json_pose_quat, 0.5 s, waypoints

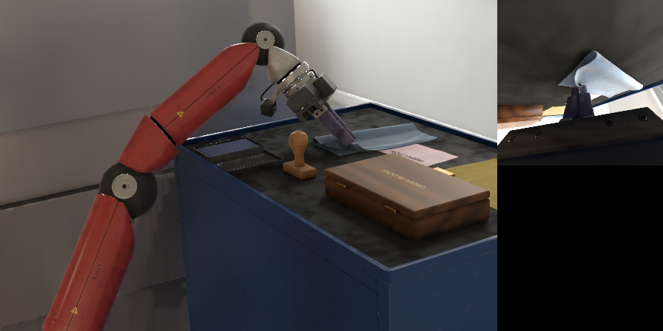R 443 -426 984, 0 -65 -76, 100 0 0, 3. Camera -946 -713 1412, 90 31 -32, 30 -95 -7
{"arm": {"position": [0.443, -0.426, 0.984], "rotation": [0.245, 0.663, 0.664, -0.245], "gripper": 0.003}}

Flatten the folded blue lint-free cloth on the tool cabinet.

{"arm": {"position": [0.412, -0.422, 0.986], "rotation": [0.246, 0.663, 0.664, -0.245], "gripper": 0.026}}
